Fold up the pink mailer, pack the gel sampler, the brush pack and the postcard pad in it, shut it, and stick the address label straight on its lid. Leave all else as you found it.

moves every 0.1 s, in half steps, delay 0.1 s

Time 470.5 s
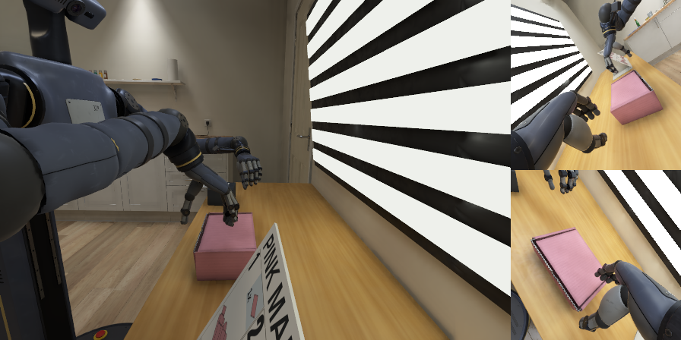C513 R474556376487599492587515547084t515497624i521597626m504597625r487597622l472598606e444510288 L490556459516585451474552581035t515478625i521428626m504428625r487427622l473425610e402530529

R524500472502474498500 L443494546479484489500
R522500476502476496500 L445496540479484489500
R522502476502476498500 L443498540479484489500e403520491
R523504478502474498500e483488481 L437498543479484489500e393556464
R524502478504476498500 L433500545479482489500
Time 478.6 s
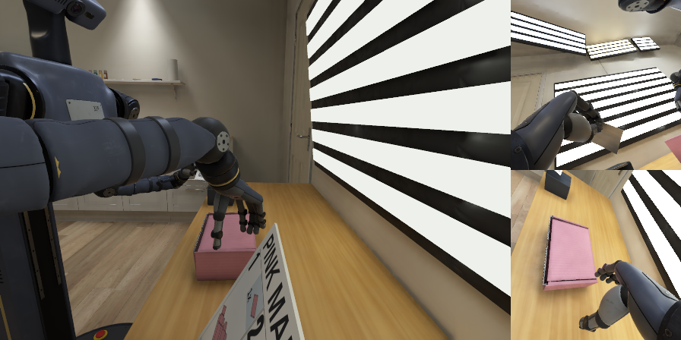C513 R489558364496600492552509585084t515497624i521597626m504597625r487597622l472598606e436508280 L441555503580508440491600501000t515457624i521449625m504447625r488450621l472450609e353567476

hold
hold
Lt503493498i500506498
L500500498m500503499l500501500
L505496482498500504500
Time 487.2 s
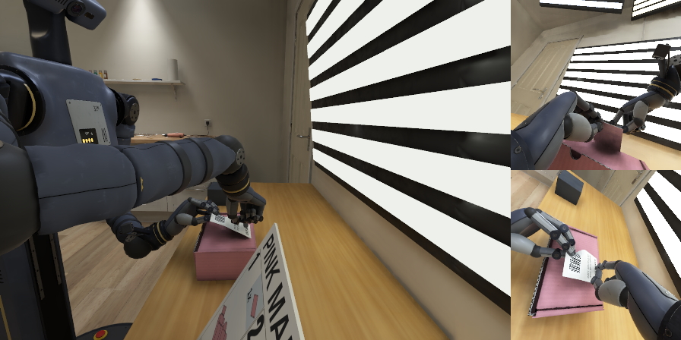C513 R492566380496600492541509591000t533578595i528610622m505541564r490538558l478537554e447514292 L474562398597500474483574435000t516457624i522450625m504449624r488450621l472451609e372574454

hold
R500504500
R500508500
R500510500
R500510500
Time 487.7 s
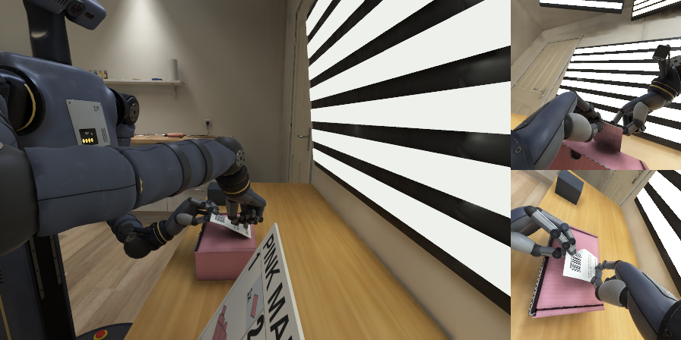C513 R492567380496600492541509591000t533578595i528610622m505541564r490538558l478537554e447514292 L474562398597500474483574435000t516457624i522450625m504449624r488450621l472451609e372574454

R500508500
Lt503492497i498508497m500503498
Ri501501499
Ri500500499
hold
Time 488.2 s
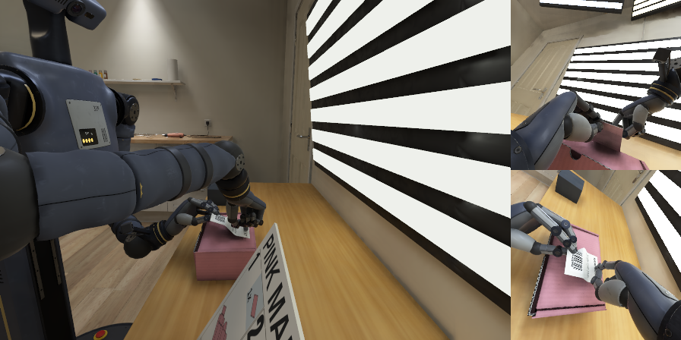C513 R492568380496600492541509591000t533578595i529610621m505541564r490538558l478537554e446515293 L474562398597500474483574435000t515457624i520451625m504449623r488450621l472451609e372574454

R500502500
R500506500
R500508500
R500506500i500499501
R500506500
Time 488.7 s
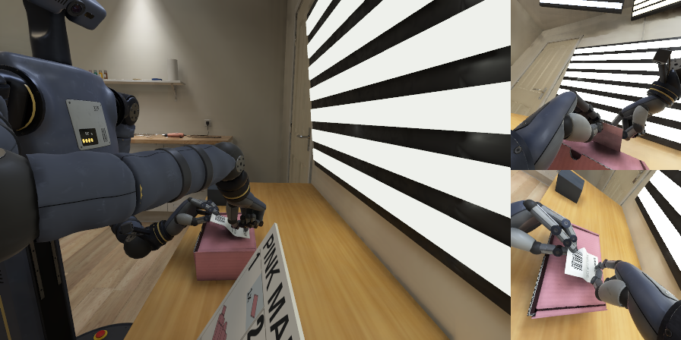C513 R492569380497600492541508591000t533578595i529610621m505541564r490538558l478537554e446515293 L474562398597500474482574435000t515457624i520451625m504450623r488450621l472451609e372574454

hold
hold
R498506500 Lt504490496m500502499
hold
Lt505489496i500508497
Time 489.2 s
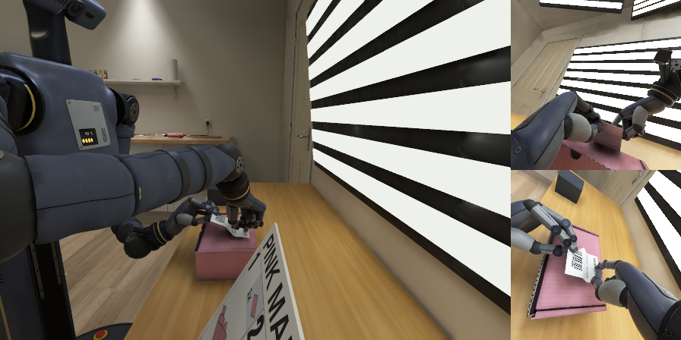C513 R492569381497600493541508591000t533578595i529610621m505541564r490538558l478537554e446516292 L474562398597500474482574435000t515457624i520451625m504450623r488450621l472451609e372574454

R500506500 Lt505487495i500509496
Ri500498501 Lt505486495i500510496
Lt504489496i499508497
Lt501496499i499503499m500501500
Lt500501500i499499500m500499500r500499500l500499500
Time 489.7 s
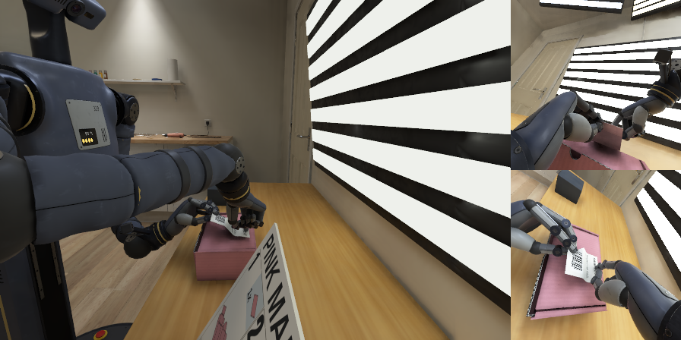C513 R492569381497600493541507591000t533578595i529610622m505541564r490538558l478537554e446516292 L474562398597500474482574435000t516457624i521451625m504450623r488450621l472451609e372574454

Ri500499500 Lt500502500i500498500m500498500r500498500l500498500
Lt500503500i500496501m500496500r500496500l500496500
Lt501504500i500495500m500495500r500495500l499495500
Lt501510500i500485501m500490501r500491500l499488500
R500506500 Lt501512500i500488500r500490501
